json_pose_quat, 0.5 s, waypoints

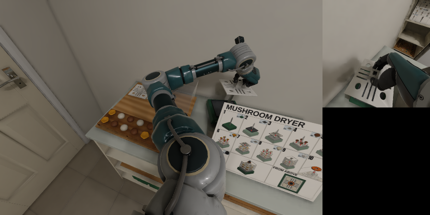R -84 -731 259, 15 -45 -88, -95 -30 0, 23, tips 15 28 124, 23 66 125, 6 66 125, -10 43 56, -22 42 50. Base. Head -68 45. Camera 82 -82 613, 26 -65 -71, -93 -37 0
{"arm": {"position": [-0.084, -0.731, 0.259], "rotation": [0.143, 0.782, -0.573, 0.198], "gripper": 0.023, "thumb": [0.015, 0.028, 0.124], "index": [0.023, 0.066, 0.125], "middle": [0.006, 0.066, 0.125], "ring": [-0.010, 0.043, 0.056], "little": [-0.022, 0.042, 0.050]}, "base": [0.000, 0.000, 0.000], "head": [-1.186, 0.785]}

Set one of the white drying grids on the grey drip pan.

{"arm": {"position": [-0.084, -0.731, 0.188], "rotation": [0.143, 0.782, -0.574, 0.198], "gripper": 0.008, "thumb": [0.016, 0.045, 0.118], "index": [0.022, 0.058, 0.123], "middle": [0.005, 0.058, 0.123]}}
